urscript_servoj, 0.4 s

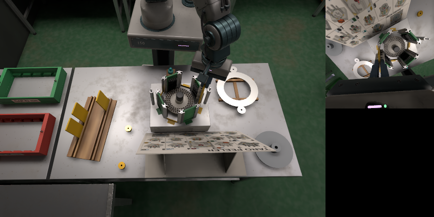R joints -9 21 24 114 -12 48 55, 449 217 279, 1 0 -100, -27 -96 0, 5. Torso joints 595. Base. Camera 826 125 848, -42 -7 -90, -11 99 -3
servoj([-0.1609, 0.3618, 0.4183, 1.9815, -0.2012, 0.8301, 0.9672])
rq_move(244)
set_torso([0.595])
set_base([0.000, 0.000, 0.0000])

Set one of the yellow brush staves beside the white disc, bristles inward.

servoj([-0.1764, 0.4042, 0.4016, 2.0000, -0.2270, 0.7731, 0.9879])
rq_move(255)
set_base([0.000, 0.000, 0.0002])
